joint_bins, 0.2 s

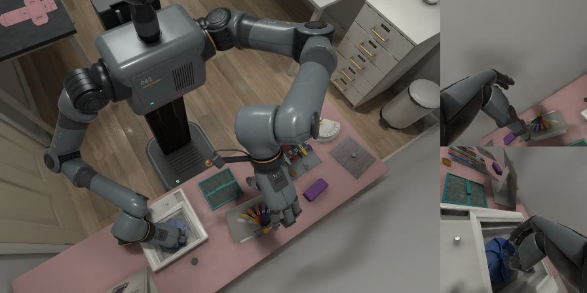R joints -2 44 -12 121 53 -67 -14, 489 -238 79, 0 0 -100, 72 69 0, 36, tips 17 21 123, 26 73 125, 6 73 124, -13 40 67. L joints 102 50 -63 83 -104 89 -126, 590 12 462, 0 0 -100, -100 0 0, 96, tips 17 13 122, 29 -106 123, 6 -107 125, -18 -107 121. Torso joints 696. Base. Camera 612 -144 1043, -31 23 -92, 54 84 3

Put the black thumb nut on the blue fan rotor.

141 134 133 128 145 116 122 95 128 128 128 128 128 128 128 128 128 128 128 128 128 128 128 128 128 128 128 255 128 128 128 128 128 128 128 128 128 128 128 128 128 128 128 128
